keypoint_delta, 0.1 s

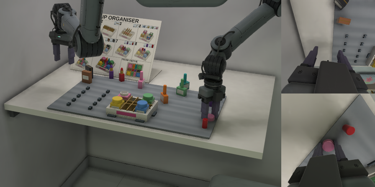R 289 742 1500, 0 100 0, -86 0 -51, 40. L -313 624 1773, 0 100 0, 87 0 -49, 66. Base. Camera 767, 1 40 92, 100 -3 0

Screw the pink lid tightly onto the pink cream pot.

R500494500493500497507500503 B500500500
